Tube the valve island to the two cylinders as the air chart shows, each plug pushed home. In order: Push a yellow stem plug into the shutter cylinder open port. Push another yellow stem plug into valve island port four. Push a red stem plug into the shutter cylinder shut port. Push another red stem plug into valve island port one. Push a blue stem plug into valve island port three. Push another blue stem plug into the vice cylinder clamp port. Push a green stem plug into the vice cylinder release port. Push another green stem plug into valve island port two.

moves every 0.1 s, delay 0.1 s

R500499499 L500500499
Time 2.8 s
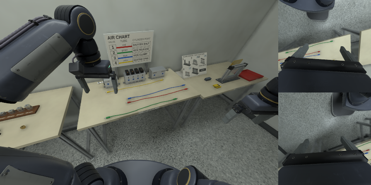C543 R604585299500600500400500503110e568535230 L463565322500600500400500502110e427535259

B502498502
B508492507
B516485514
B525477520
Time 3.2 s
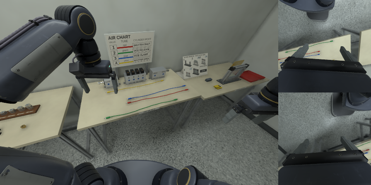C543 R605585299500600500400500503110e568535230 L463565323500600500400500502110e427535260

B532471526
B538466532
B542462536
R499500500 L499499500 B547457539
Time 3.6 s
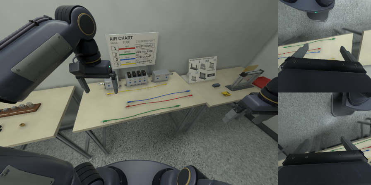C543 R605585299500600500400500503110e566535228 L463565323500600500400500502110e425535259

B548456540
B549457540
B549457540
B546459538
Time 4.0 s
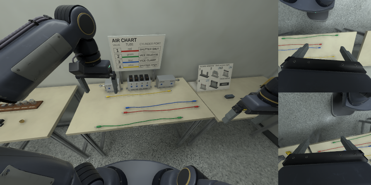C543 R604585299500600500400500503110e565535227 L463565323500600500400500502110e425535258

B541463534
B536467530
B530472526
B523478520
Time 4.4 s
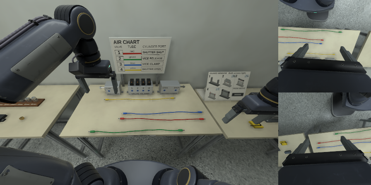C543 R604585299500600500400500503110e566535228 L463565322500600500400500502110e425535258

B514486512
B507493506
hold
hold
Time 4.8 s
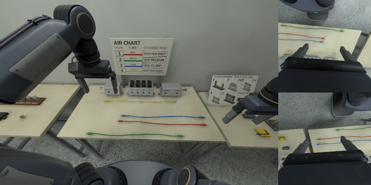C543 R604585299500600500400500503110e568535230 L463565322500600500400500502110e426535259

hold
hold
R497501512501506499460 L495503509501494501460
R494501524502512498460 L489507519502488502460
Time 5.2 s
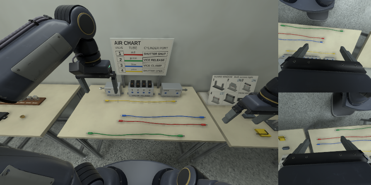C543 R604585300500600500400500504110e568535230 L463565323500600500400500501110e427535259

R493503534503515497460 L486510527503485503460
R492505538503517497500 L484512531504483503500
R491507539504518497460 L484514531504482503460
R491508540504518497466 L484516531504481503460
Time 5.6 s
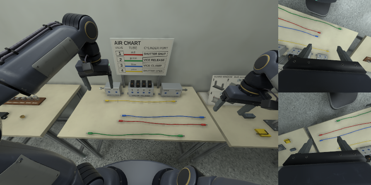C543 R601587315505600503404504528079e574535237 L457570335495600504403496477080e429535264

R491509539504518497500 L484517531504482503463
R491511540504518496500 L483519531504482503500
R492513538504518496500 L483520530504482503500
R492514538504518497500 L484521530504482503500
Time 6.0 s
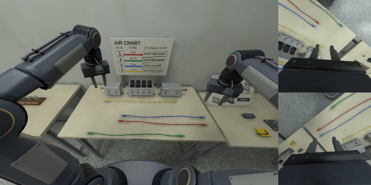C543 R598592333512599506416507553052e582536249 L449579349489599506413493451036e433536271

R492515537504518497500 L484523530504482503500
R491517538504518497500 L484526530504482504500
R491520538504518497500 L483529530504482504500
R492522537504518496500 L484530529504482503500
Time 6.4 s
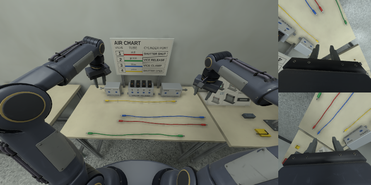C543 R594600350518598507434507575052e588540265 L442590363481598508431492428036e436537281

R492525537504518496500 L484532529504482503500
R491527537504518497500 L484535529504483503500
R491530538504518497500e498522546 L484539530504483503500
R492532537503518497500 L484540529504482503500
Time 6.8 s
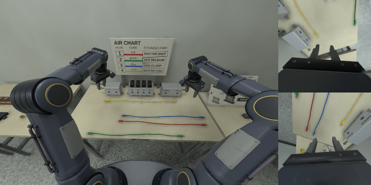C543 R591611367525597505457506590052e589547284 L435605376475597507453494412036e441542293

R492536535503517497500 L485543528504483503500
R493537533504516497500 L486544526503484503500
R493538530504515497500 L487546524503485502500
R494539527503513497500 L488546522503487502500
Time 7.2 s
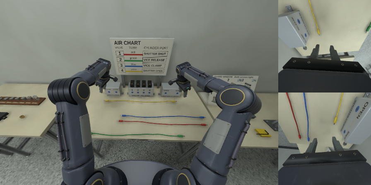C543 R587627382530595502482503598052e585558302 L429624388469595503477496403036e445552307

R494540524503511497500 L489546518503489502500
R495538519502509498500 L492543514503491502500
R497531512502506499500 L495535509502494501500
R499523506501504499500 L497525504501496500500
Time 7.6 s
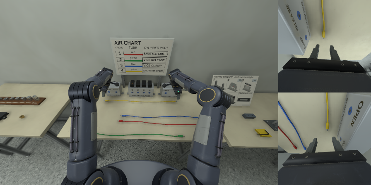C543 R585644392534594500498501600052e579570315 L425644396466594502493499400036e447564319

R500513501501502500500 L499513501
hold
hold
hold
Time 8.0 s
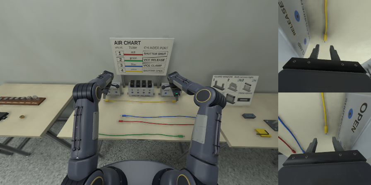C543 R585649393534594500500500600052e579573318 L424649397466594501495500400036e447568322

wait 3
R499498498 L499498498
hold
L500499498
hold
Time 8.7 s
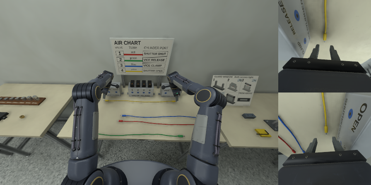C543 R585649393534594500500500600052e579573318 L424649397466594501495500400036e447568322

hold
R499510498500500500504e502508504 L501510498500499501504
R497520497500501500500e502511506 L503520497501498501500
R497526497e501512507 L503526498
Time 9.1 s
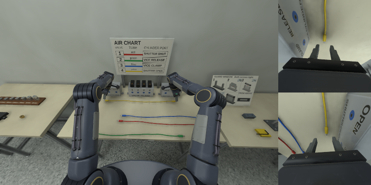C543 R584652393534594500501500600052e579574318 L425652397466594501496500400036e447568322

R498524498 L502525498500499500500
R499521498 L500521498500499500500
R499515499 L500516498
R500508499 L500508498
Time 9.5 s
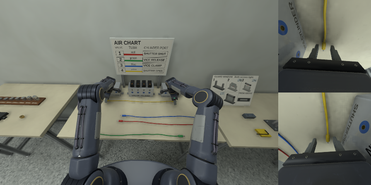C543 R584662392534594499501500600056e579578320 L425662396465594501498500400040e449572324

L500502499
hold
R499499499500500500460 L500499499500500500460
R499499499500500500460
R500499499500500500460
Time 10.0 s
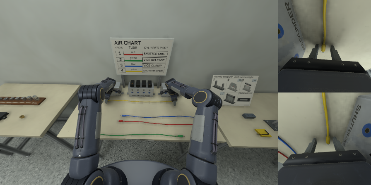C543 R584664392534594500501500600056e579579321 L425664396465594501498500400040e449573325

R500499499500500500460
R500499499500500500468
hold
hold
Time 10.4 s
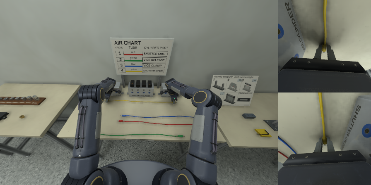C543 R584664392534594499501500600014e579579321 L425664396465594501498500400017e449573325

hold
R500497498 L501497498
R499485494 L504484493
R498471490500498500500 L508470488500502500500
R496465488500492500500 L519463485500509500500
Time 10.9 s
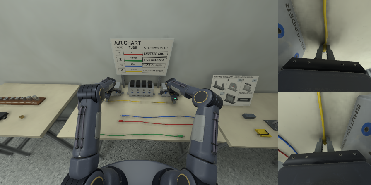C543 R584661391534594499501500600013e580577320 L426661395465594501498500400013e449571323

R494467488500486500500 L530464484500514500500
R493474490500483500500 L537471487500517500500
R493480493500481500500e508486486 L540478490500519500500
R493486495500481500500e508491489 L540485493499519500500
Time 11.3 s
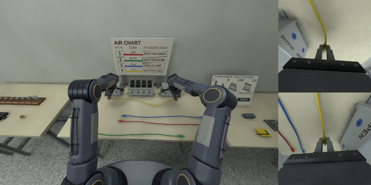C543 R581648387534594506483500599013e581566312 L438646390466594508479501402013e452558314

R493489497500482500500e507492490 L541488494500519500500
R492491497500482500500 L541491495500519500500
R492493498500481500500 L541492496500519499500
R492495499500481500500 L540495497500518499500
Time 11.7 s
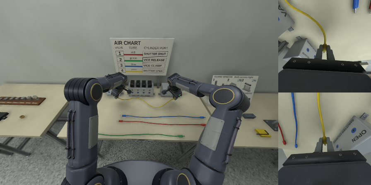C543 R578643386531594515456500590013e585562307 L456641387469594517452500412013e456552308

R492495499500481500500 L541496498500519500500
R492497500500482500500 L540497498500519500500
R492498501500482500500 L541498499500519499500e506503502
R492499501500482500500 L541499500500519499500e507505504
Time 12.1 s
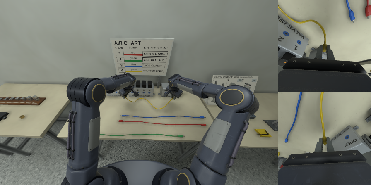C543 R575642386525594523432500574013e587560303 L473640387476594525429500429013e460551306

R492500501500481500500 L540500501500519500500e509506505
R491500503500482500500 L540501502501518500500
R491501503500482500500 L541502502500518499500
R491503504500482501500 L540503503500518499500
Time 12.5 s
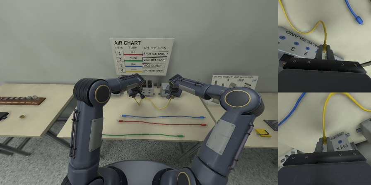C543 R572641387518594529414500552013e589560302 L492640388484594531412500453013e464553308

R491504504500481500500 L541505504500519500500
R492505506500481500500 L541507506501519500500
R492507507500482500500e509513506 L540508507501519499500
R492509509500483500500e509516509 L539510510500518499500
